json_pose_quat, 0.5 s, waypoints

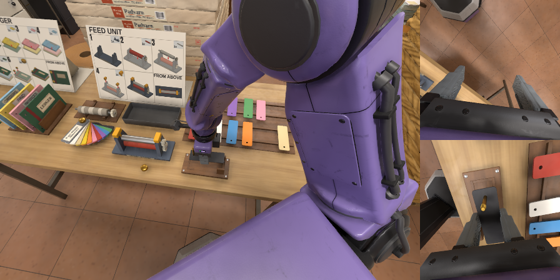R 392 -157 72, 0 0 -100, 83 -55 0, 39. L 371 416 253, 0 0 -100, 0 100 0, 94. Base. Head -27 56. Camera 113 -32 617, 50 -25 -83, -45 -89 0
{"right": {"position": [0.392, -0.157, 0.072], "rotation": [0.001, 0.881, 0.473, -0.001], "gripper": 0.039}, "left": {"position": [0.371, 0.416, 0.253], "rotation": [0.000, 0.000, 1.000, 0.000], "gripper": 0.094}, "base": [0.000, 0.000, 0.000], "head": [-0.471, 0.979]}

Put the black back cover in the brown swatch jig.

{"right": {"position": [0.390, -0.150, 0.069], "rotation": [0.001, 0.887, 0.461, 0.000], "gripper": 0.034}}
